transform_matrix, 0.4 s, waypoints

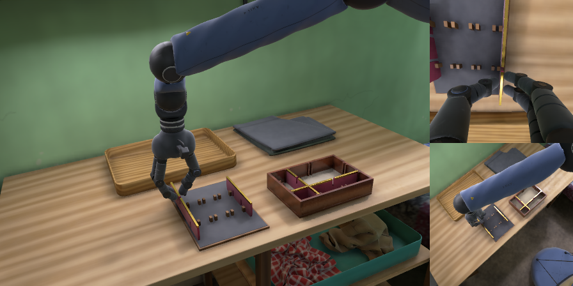R 748 389 58, 0 5 -100, -16 99 5, 9, tips 0 -16 176, 15 14 179, -15 15 178. Camera -89 454 579, 89 -19 -43, -23 -97 -6
matrix: -0.988 -0.155 -0.004 0.748 -0.155 0.987 0.049 0.389 -0.004 0.049 -0.999 0.058; gripper: 0.009; thumb: 0.000 -0.016 0.176; index: 0.015 0.014 0.179; middle: -0.015 0.015 0.178

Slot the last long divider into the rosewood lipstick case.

matrix: -0.988 -0.155 -0.002 0.748 -0.155 0.987 0.050 0.390 -0.006 0.049 -0.999 0.054; gripper: 0.000; thumb: 0.000 -0.015 0.176; index: 0.015 0.011 0.178; middle: -0.015 0.008 0.178
